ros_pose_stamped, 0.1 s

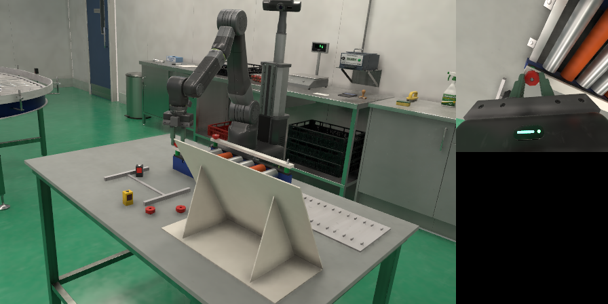R 503 54 115, 0 0 -100, -50 86 0, 29. Base. Camera 1420 1218 569, -68 -66 -31, -71 71 6
pose: {position: {x: 0.5033, y: 0.0536, z: 0.1154}, orientation: {x: -0.261, y: 0.965, z: 0.000, w: 0.000}}
gripper: {position: 0.0288}
base: {forward: 0.0000, left: 0.0000, turn_left: 0.000}

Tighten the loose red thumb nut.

pose: {position: {x: 0.5033, y: 0.0535, z: 0.1159}, orientation: {x: -0.261, y: 0.965, z: 0.000, w: 0.000}}
gripper: {position: 0.0438}
